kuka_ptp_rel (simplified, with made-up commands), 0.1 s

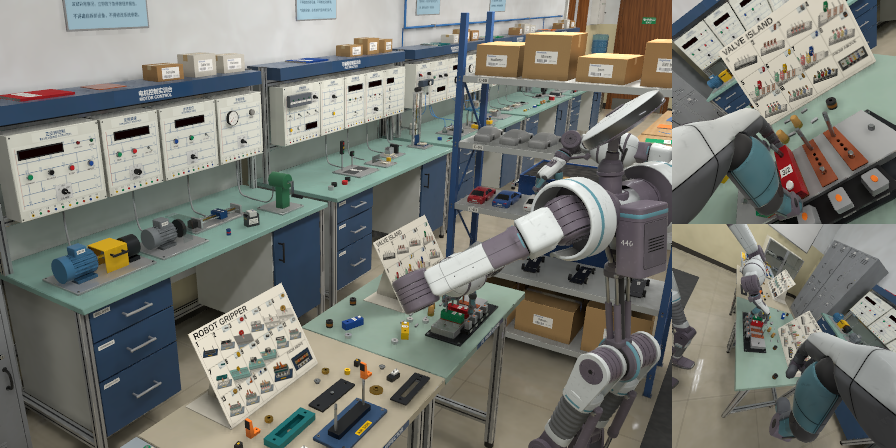R joints 108 74 -96 97 125 -72 -62, 598 -401 383, 0 0 -100, 17 99 0, 22, tips 24 29 133, 25 88 135, 9 54 92. L joints 53 51 -81 130 13 -94 102, 489 158 72, 3 -2 -100, -91 -41 -2, 55, tips 21 -6 153, 21 -107 154, 9 -56 79. Torso joints 558. Base. Camera -1105 1653 1169, 81 -49 -34, -52 -86 0

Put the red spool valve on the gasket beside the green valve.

R: PTP_REL {A1 -0.02, A2 -0.04, A3 -0.01, A4 -0.06, A5 0.01, A6 0.00, A7 -0.02}
R: GRIP(21.9)
L: GRIP(57.1)
L: SET_thumb({thumb_x 0.1, thumb_y 2.6, thumb_z -0.1})
L: SET_index({index_x 0.4, index_y -2.2, index_z 0.0})
